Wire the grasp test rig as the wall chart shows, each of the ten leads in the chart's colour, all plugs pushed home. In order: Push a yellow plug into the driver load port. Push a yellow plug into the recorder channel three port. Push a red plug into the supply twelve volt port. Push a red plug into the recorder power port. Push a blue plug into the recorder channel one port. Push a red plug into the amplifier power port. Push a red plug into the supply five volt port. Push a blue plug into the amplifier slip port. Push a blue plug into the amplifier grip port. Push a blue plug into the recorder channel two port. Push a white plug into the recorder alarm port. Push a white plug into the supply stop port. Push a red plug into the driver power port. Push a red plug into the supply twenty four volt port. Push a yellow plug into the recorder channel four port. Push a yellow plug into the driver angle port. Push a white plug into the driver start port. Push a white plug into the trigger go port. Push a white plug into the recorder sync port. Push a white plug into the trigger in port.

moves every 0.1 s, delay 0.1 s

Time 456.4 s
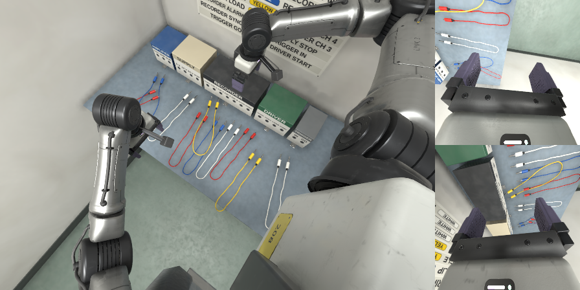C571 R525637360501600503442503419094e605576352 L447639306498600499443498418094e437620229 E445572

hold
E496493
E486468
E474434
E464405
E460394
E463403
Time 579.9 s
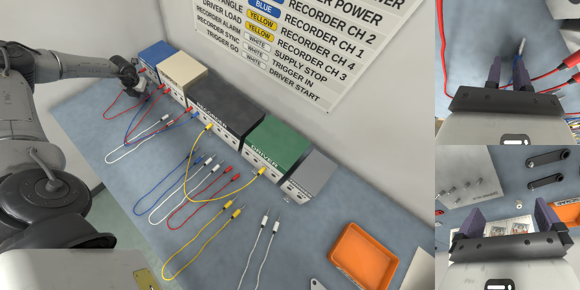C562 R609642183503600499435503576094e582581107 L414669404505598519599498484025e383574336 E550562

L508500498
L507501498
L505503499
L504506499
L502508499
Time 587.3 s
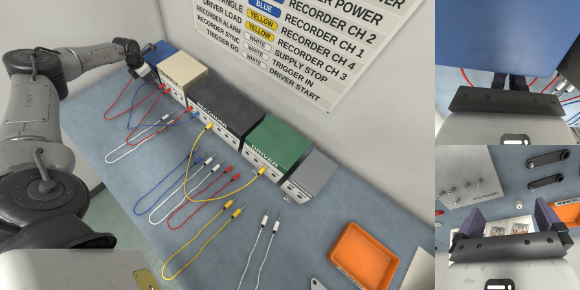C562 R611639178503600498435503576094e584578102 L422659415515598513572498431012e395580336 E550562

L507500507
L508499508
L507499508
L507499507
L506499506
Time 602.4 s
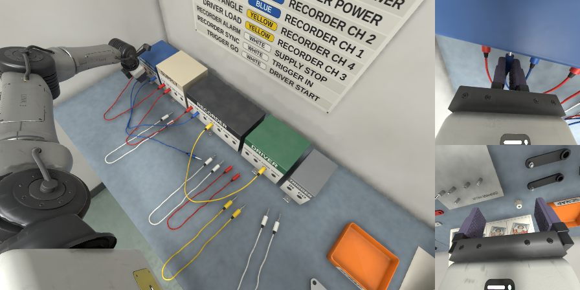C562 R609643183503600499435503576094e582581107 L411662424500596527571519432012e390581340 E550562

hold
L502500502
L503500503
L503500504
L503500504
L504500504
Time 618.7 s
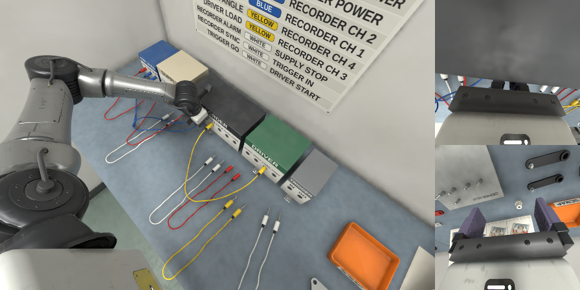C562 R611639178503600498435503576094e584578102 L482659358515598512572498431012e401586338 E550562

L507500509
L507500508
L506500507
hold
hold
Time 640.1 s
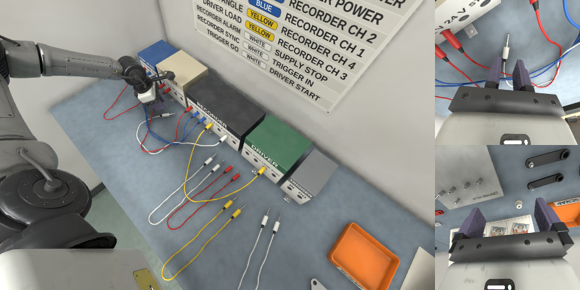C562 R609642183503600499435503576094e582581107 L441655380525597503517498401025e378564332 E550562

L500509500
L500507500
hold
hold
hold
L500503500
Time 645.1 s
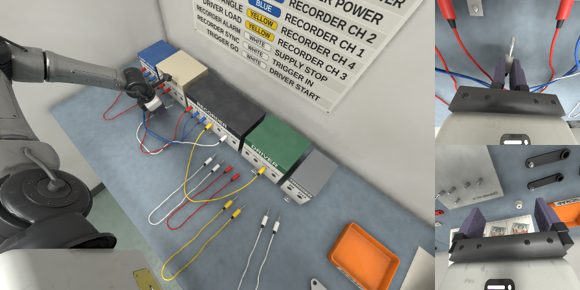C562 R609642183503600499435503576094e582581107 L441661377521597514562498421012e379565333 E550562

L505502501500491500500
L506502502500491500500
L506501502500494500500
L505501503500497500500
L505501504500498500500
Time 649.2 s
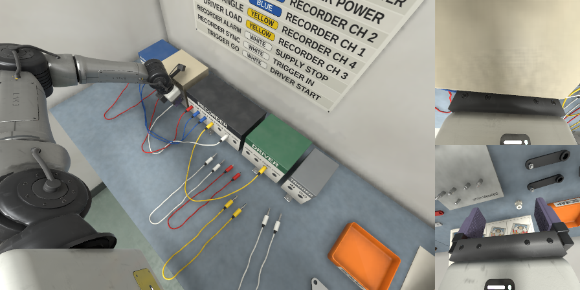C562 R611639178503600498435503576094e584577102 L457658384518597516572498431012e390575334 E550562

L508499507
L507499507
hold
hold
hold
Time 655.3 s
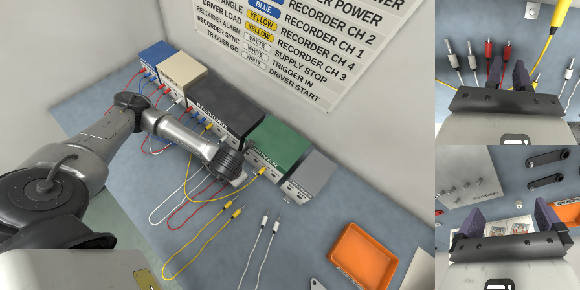C562 R609643183503600499435503576094e582581107 L513664308518598512566498425024e435617341 E550562

L500510500501500499500
L500511500
L500511500
L500511500
L500510500
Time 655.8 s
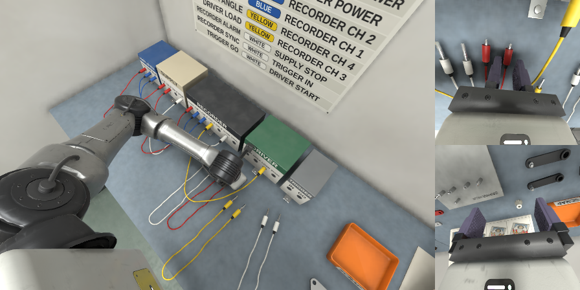C562 R609643183503600499435503576094e582581107 L513670308519597513566498424024e434620340 E550562

L500508500
L500504500
hold
hold
L500502500
L500504500500500499475
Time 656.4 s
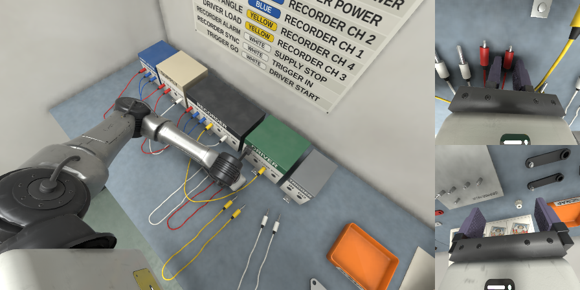C562 R609643183503600499435503576094e582581107 L513672308519597513566498425024e434620339 E550562

hold
hold
hold
hold
hold
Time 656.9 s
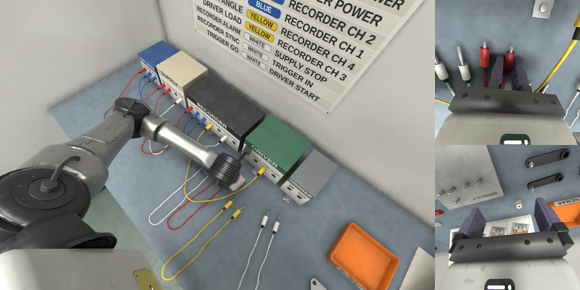C562 R609643183503600499435503576094e582581107 L513673308520597513566497425013e433621339 E550562

hold
hold
hold
L500496500e503496503
L499491499
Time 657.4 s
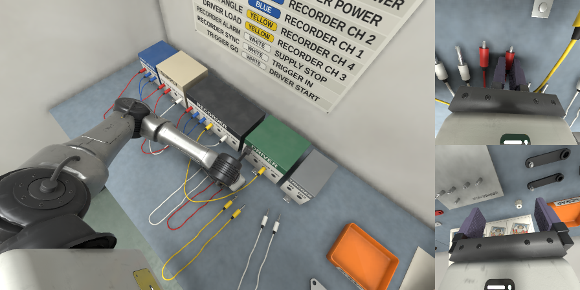C562 R609643183503600499435503576094e582581107 L513672308520597513566497425012e434620339 E550562

L498487500
L497486500
L496486501500498501500
L495486502500496501500
L494487505500495500500
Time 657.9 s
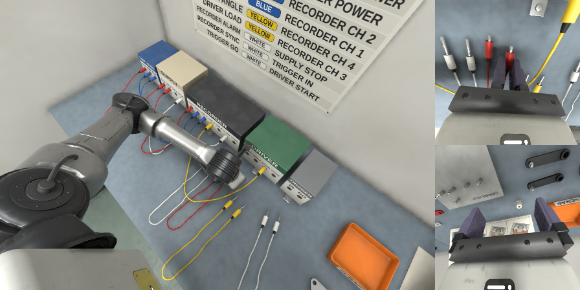C562 R609642183503600499435503576094e582581107 L511665308519597514568498426012e433617341 E550562

L493489508500494500500
L496494510500495500500
L500499510
L504501508
L505500506
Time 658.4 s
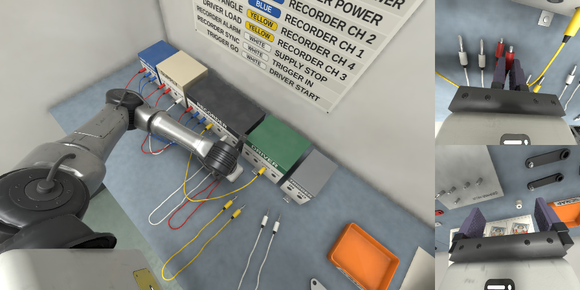C562 R609642183503600499435503576094e582581107 L510662313518597515572497431012e430615342 E550562

L503500503
L501500501
hold
hold
L502500502
L503500504
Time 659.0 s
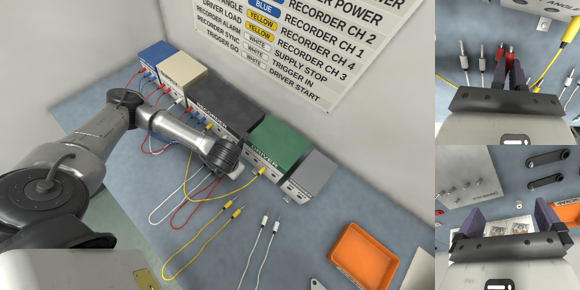C562 R609642183503600499435503576094e582581107 L511662314518597515572497431012e431614342 E550562

L506500507
L508500509
L510500510
L510499510
L509499509501500500500
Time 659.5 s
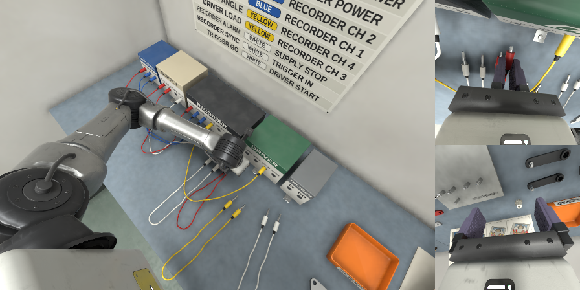C562 R609642183503600499435503576094e582581107 L516662319518597515572498431012e433614343 E550562

L508500508
L506500506
L505500505
L504500504
L503500504
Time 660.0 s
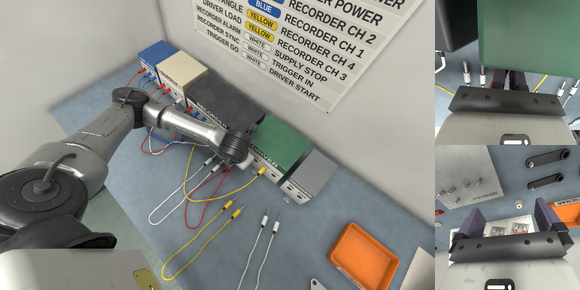C562 R609642183503600499435503576094e582581107 L519662322518597516572498431012e436614343 E550562

L502500503
L502500502
L502500502
L502500502
L503500503
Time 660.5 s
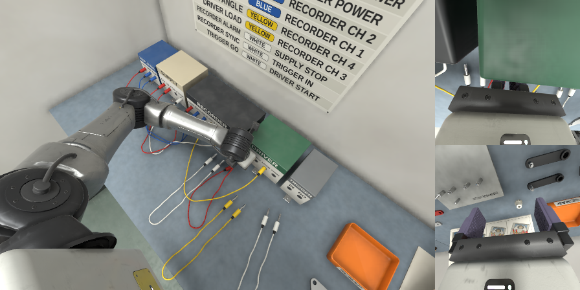C562 R609642183503600499435503576094e582581107 L520662323517597516572498431012e436614343 E550562

L503500503
L503500503
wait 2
L503500503
L504500504
L506500505
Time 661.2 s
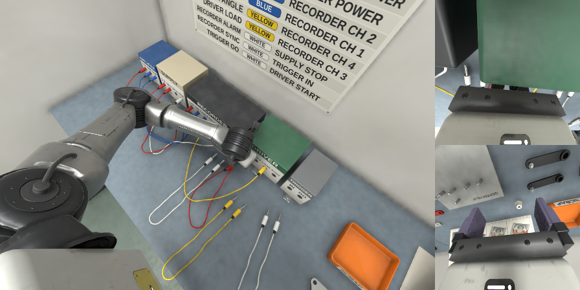C562 R611639178503600499435503576094e584578102 L522659318517597515572498431012e438610338 E550562

L507500506
L507499507
L506499506
L505499505
hold
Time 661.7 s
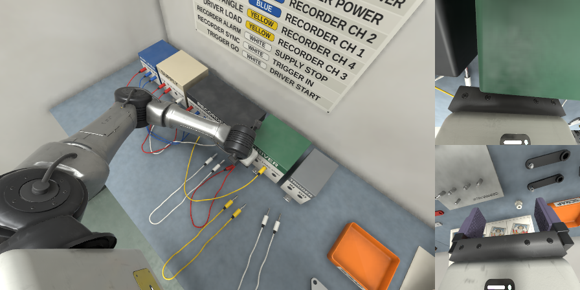C562 R611639178503600498435503576094e584578102 L523659319517597515572498431012e439610338 E550562

hold
L503499503
L502500502
L500499500
L499499499
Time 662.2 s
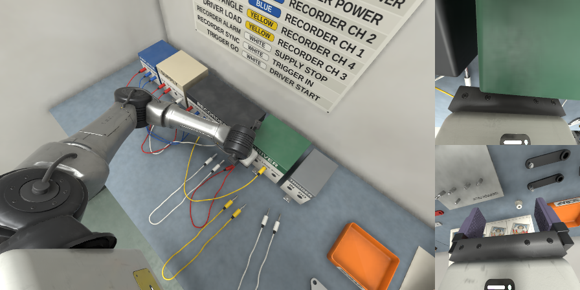C562 R611639178503600499435503576094e584578102 L523659319517597515572498431012e439610338 E550562

hold
hold
L499499499500500500514
L498499499500500500510
hold
L499500499
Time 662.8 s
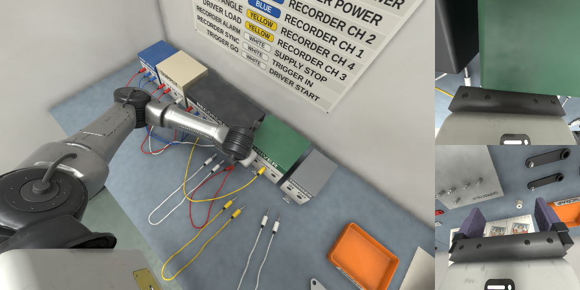C562 R609642183503600499435503576094e582581107 L521662324518597516572498431026e437614343 E550562

hold
L499497499
L498492497e500494503
L496488496
L495487496
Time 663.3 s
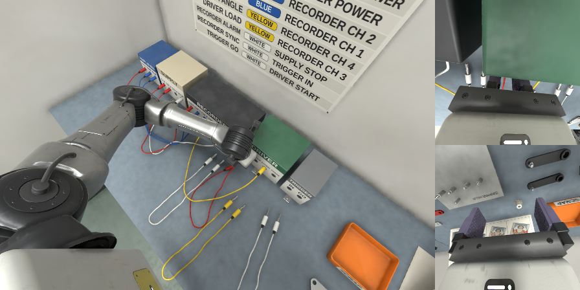C562 R609642183503600499435503576094e582581107 L520659323518597516572498431022e436612344 E550562

L495488496
L494490496500502499500
L490494497502505498500
L487497497503507497500
L485500497503507497500
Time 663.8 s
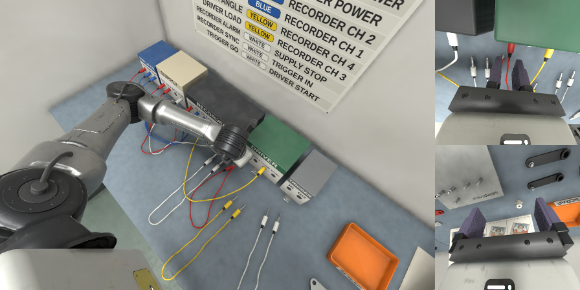C562 R609643183503600499435503576094e582581107 L515654321522596517568498426022e431609345 E550562

L485502498503508496500
L487506499502508496500
L488508500502507497500
L490510500502506497500
L492511500502505497500
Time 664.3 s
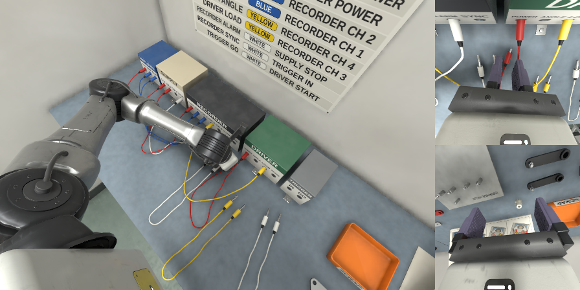C562 R609643183503600499435503576094e582581107 L508658321530594518557498418022e421607344 E550562

L495512500
L498512501501501500500
L500513501
L500513500
L500512499
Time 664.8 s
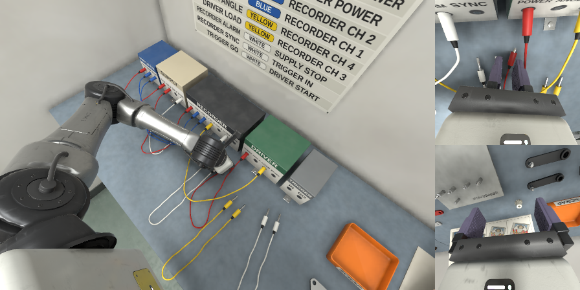C562 R609643183503600499435503576094e582581107 L507665321532593519554498416022e419609343 E550562

L500511499
L502508498
L504505497
L505503497
L504503497
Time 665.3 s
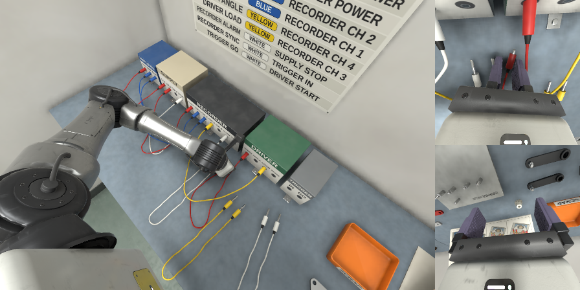C562 R609643183503600499435503576094e582581107 L508668320532593519555498416022e420612342 E550562

L502505498
L501507499
L501507500
L501506500
L500504500
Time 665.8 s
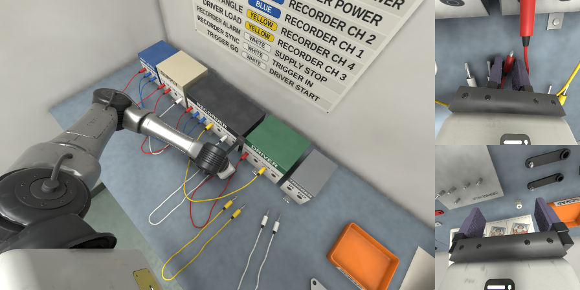C562 R609643183503600499435503576094e582581107 L509672319532593519555498416022e421614341 E550562

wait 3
L500501500
L499501499500500500478
hold
hold
L500501500
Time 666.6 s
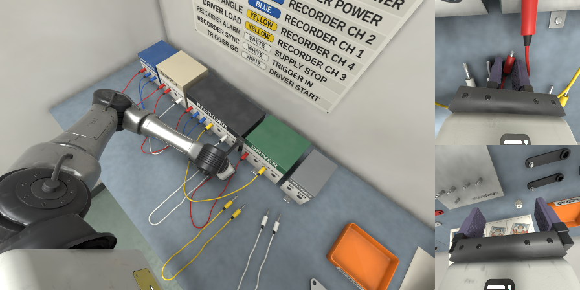C562 R609643183503600499435503576094e582581107 L509672319532593519555498416022e421614341 E550562

hold
hold
hold
hold
hold
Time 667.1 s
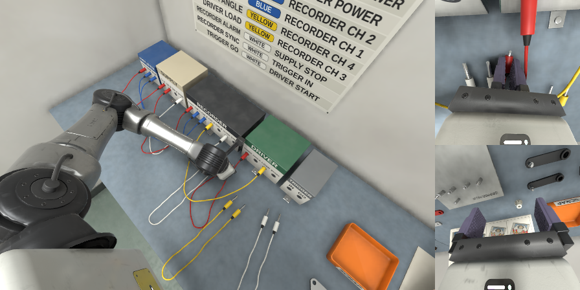C562 R609643183503600499435503576094e582581107 L509672319532593519555498416012e421614341 E550562

hold
L499497500
L499492499e500494504
L499487499
L498485499
L497485499
L495486499
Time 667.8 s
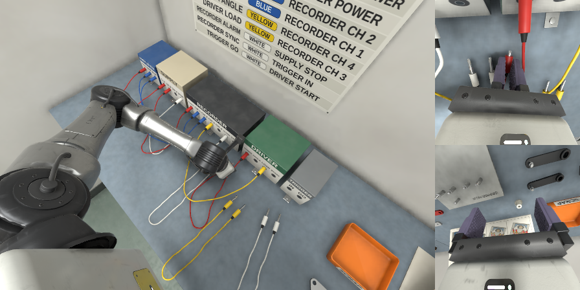C562 R609642183503600499435503576094e582581107 L508667318532593519555498416012e420611342 E550562

L494486500500499500500
L492487499500498500500
L488488499500495500500
L483487499500492500500
L479487500500491500500
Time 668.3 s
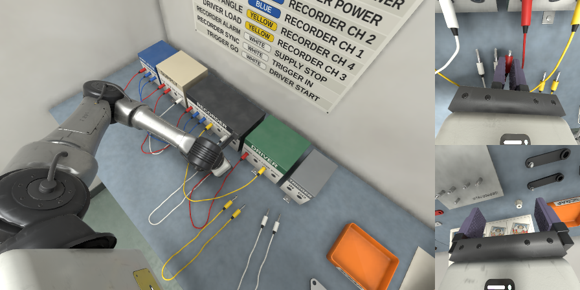C562 R609642183503600499435503576094e582581107 L503659318531593520559498419012e416607343 E550562

L477489501500490500500
L476491502500490500500
L476492504500492500500
L475493508500495500500
L474494511
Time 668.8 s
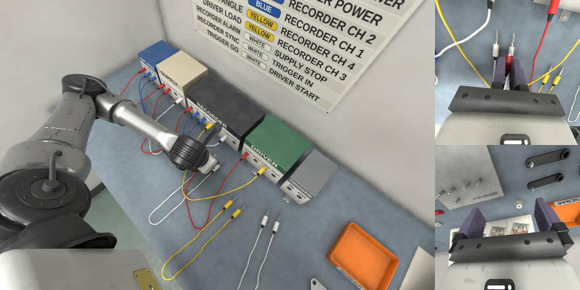C562 R609642183503600499435503576094e582581107 L490653319527593525572498430012e404599342 E550562

L473495513
L473496515499500501500
L474497516
L475496516
L474495516
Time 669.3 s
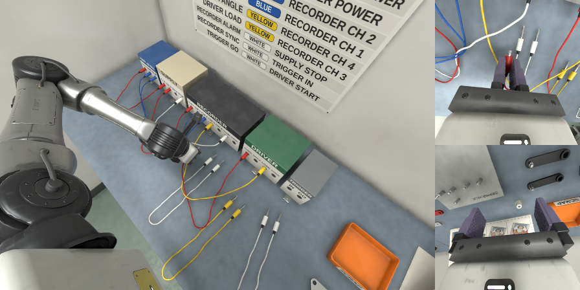C562 R609643183503600499435503576094e582581107 L475651327526593525572498431012e389582339 E550562

L474496516
L476497516
L478499517
L480500518
L481500519
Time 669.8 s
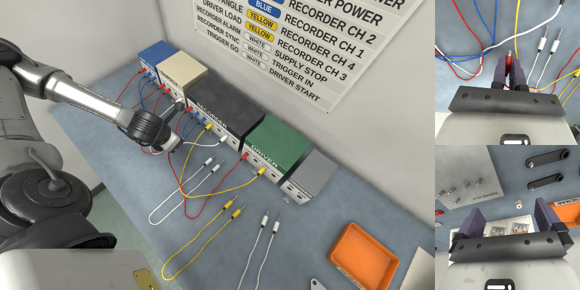C562 R609643183503600499435503576094e582581107 L462650336526593525572498431012e379566333 E550562

L482500519
L483501520
L483501521
L482500521501500500500e492488491
L482500521
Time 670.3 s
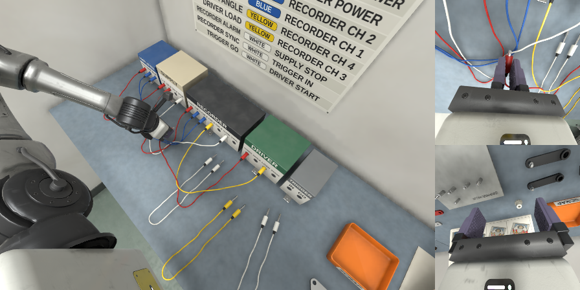C562 R609642183503600499435503576094e582581107 L452650347526593525572498431012e375557328 E550562

L483501520
L483502520
L483502520
L484502519
L485502518
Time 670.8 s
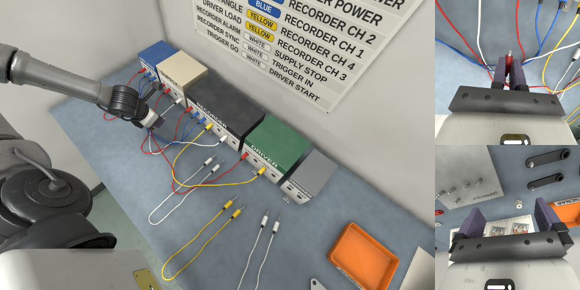C562 R609642183503600499435503576094e582581107 L442651358527593525572498431012e373552326 E550562

L488504518
L491505517
L493506516
L493506517
L494506518
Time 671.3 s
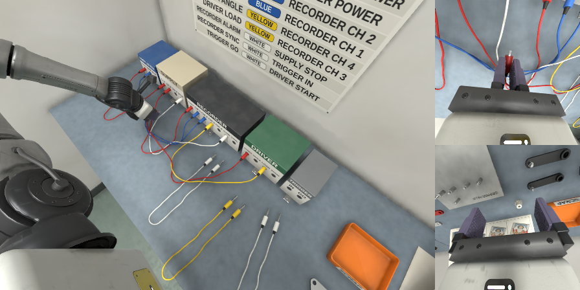C562 R609642183503600499435503576094e582581107 L437653367527593525572498431012e375552327 E550562

L493506518
L494506518
L494507518
L496508517
L499508515
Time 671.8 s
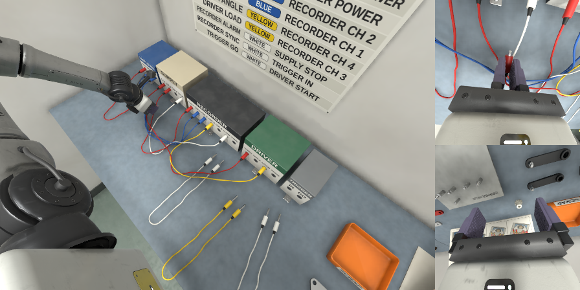C562 R609642183503600499435503576094e582581107 L433657377526593525572498431012e376556330 E550562

L504508513
L506508512
L507506510
L506503508
L506501507
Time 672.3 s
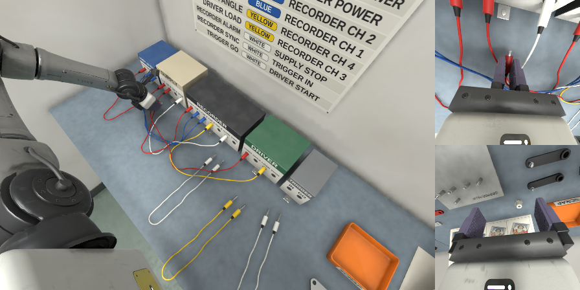C562 R609642183503600499435503576094e582581107 L436661384526593525572498431012e378562332 E550562

L506500506
L506500506
L505500505
L503500503
hold
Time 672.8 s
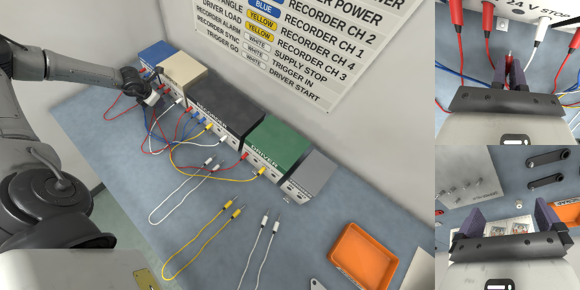C562 R609642183503600499435503576094e582581107 L439661387526593525572498431012e379565333 E550562

hold
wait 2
L502500502
L504500504
L506500506
L508500508
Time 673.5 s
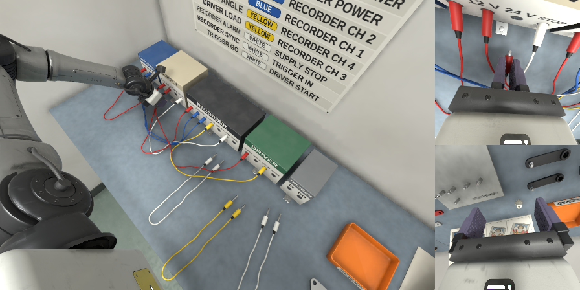C562 R609642183503600499435503576094e582581107 L440661388526593525572498431012e380567334 E550562

L509500509
L510500509499500499500
L509500508
L507500507
L505500506
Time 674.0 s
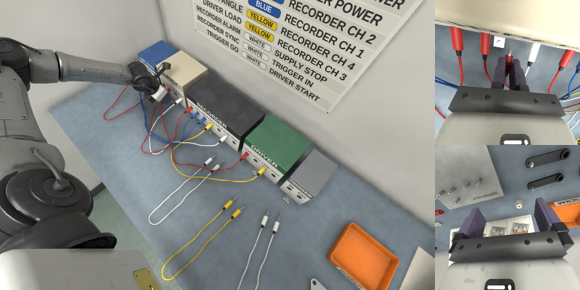C562 R609642183503600499435503576094e582581107 L445661393527593524572497431012e383572336 E550562

L505500505
L504500504
L503500503
L503500502
L503500502
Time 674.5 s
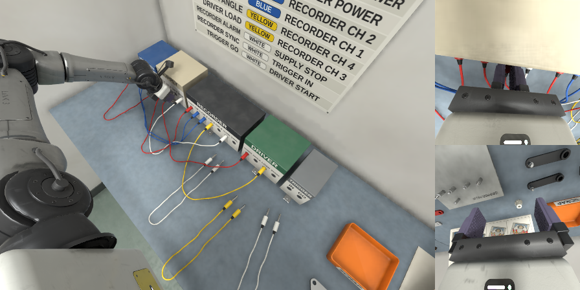C562 R609642183503600499435503576094e582581107 L447662395527593525572497431012e384574337 E550562

L502500502
L502500502
L503500503
L504500503
hold
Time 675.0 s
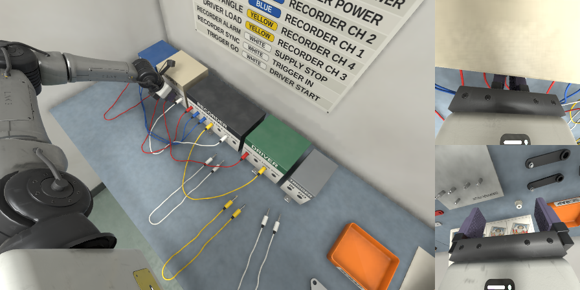C562 R609643183503600499435503576094e582581107 L448661396527593524572497431012e385575337 E550562

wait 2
L503500503
L504500504
L505500505
L507499506
L507499507
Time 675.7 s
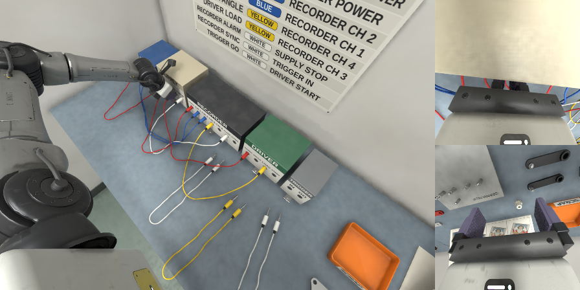C562 R611639178503600498435503576094e584578102 L450658391526593524572497431012e387573332 E550562

L507499507
L506499505
hold
hold
L504499503
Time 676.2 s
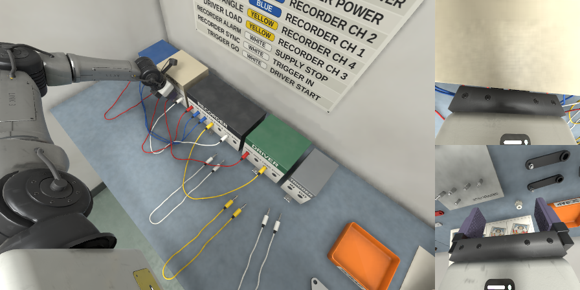C562 R611639178503600498435503576094e584578102 L451658392526594524572497431012e387574332 E550562

L502499501
L501499500
L500499498
hold
hold
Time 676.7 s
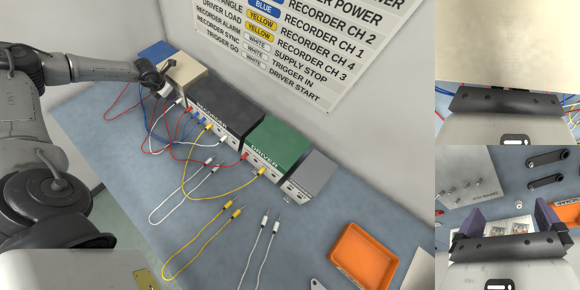C562 R609642183503600499435503576094e582581107 L449662397527593525572498431012e385576337 E550562

hold
L500499498500501500514
L500499498500501500510
hold
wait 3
L498499499
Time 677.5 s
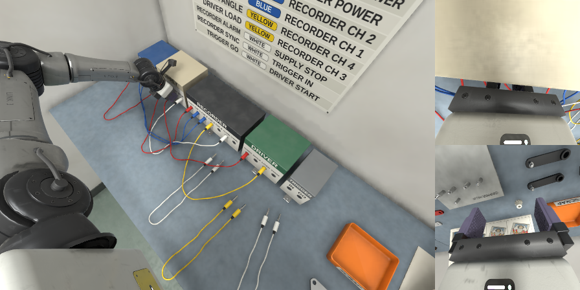C562 R609642183503600499435503576094e582581107 L449661397527593525572497431022e385576337 E550562

L497495498
L496492496
L495489494
L493489493
L493490493
